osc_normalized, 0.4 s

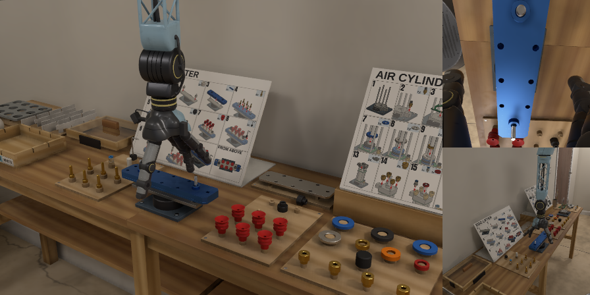R 607 -1 863, 0 0 -100, 100 -5 0, 152, tips 0 -91 177, 30 122 160, 0 90 178, -30 123 158. Base. Camera -279 -722 1381, 79 50 -36, 53 -85 -1

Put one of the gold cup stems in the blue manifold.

[-0.001, 0.004, 0.075, 0.000, 0.000, 0.000, -0.96, 0.000, 0.019, 0.006, 0.000, -0.007, 0.003, 0.000, -0.031, 0.008, 0.000, -0.011, 0.008, 0.000, 0.000, 0.000]
